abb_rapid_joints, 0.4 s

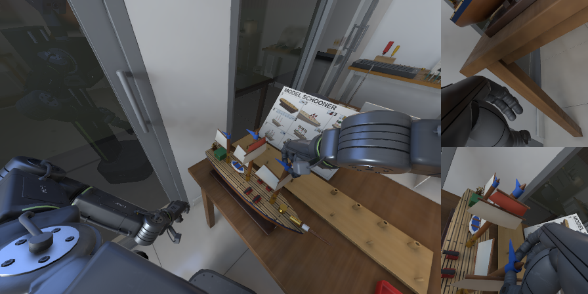R joints 123 41 -106 133 77 -62 69, 416 -50 1009, 1 -1 -100, 88 48 1, 4, tips 14 26 90, 15 48 92, 5 37 56, -8 35 50, -18 34 46. L joints 56 75 -122 134 -20 -61 108, 305 262 682, 9 0 -100, -100 0 -9, 21, tips 13 -23 105, 19 -57 105, 5 -56 105, -8 -34 55, -18 -32 50. Torso joints 642. Base. Camera 129 30 1316, 67 26 -69, 35 -94 0
T_ROB_R: MoveAbsJ [122.8,41.3,-105.8,132.6,76.9,-62.2,68.8], vmax, fine, tool0;
T_ROB_R: g_MoveTo 4.1;
T_ROB_R: Set_thumb [14.4,25.9,90.1];
T_ROB_R: Set_index [15.3,48.0,91.5];
T_ROB_R: Set_middle [5.4,37.3,56.5];
T_ROB_R: Set_ring [-8.3,35.2,50.4];
T_ROB_R: Set_little [-18.4,33.5,45.8];
T_ROB_L: MoveAbsJ [55.6,75.0,-122.4,134.2,-20.5,-61.0,108.4], vmax, fine, tool0;
T_ROB_L: g_MoveTo 21.1;
T_ROB_L: Set_thumb [12.7,-22.7,104.5];
T_ROB_L: Set_index [19.4,-56.5,104.9];
T_ROB_L: Set_middle [5.1,-56.1,104.9];
T_ROB_L: Set_ring [-8.2,-33.8,55.4];
T_ROB_L: Set_little [-17.5,-32.5,49.8];
Set_torso [641.9];
Set_base [0.0,0.0,0.0];

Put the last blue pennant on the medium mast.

T_ROB_R: MoveAbsJ [123.5,41.1,-106.7,132.6,76.9,-61.5,69.0], vmax, fine, tool0;
T_ROB_R: g_MoveTo 6.2;
T_ROB_R: Set_thumb [14.4,24.9,90.1];
T_ROB_R: Set_index [15.4,49.0,91.4];
T_ROB_R: Set_middle [5.4,37.3,56.7];
T_ROB_R: Set_ring [-8.3,35.2,50.0];
T_ROB_R: Set_little [-18.2,33.5,45.8];
T_ROB_L: Set_thumb [12.1,-22.8,104.3];
T_ROB_L: Set_middle [4.7,-55.9,104.9];
T_ROB_L: Set_ring [-8.2,-33.9,55.5];
T_ROB_L: Set_little [-17.3,-32.4,49.8];
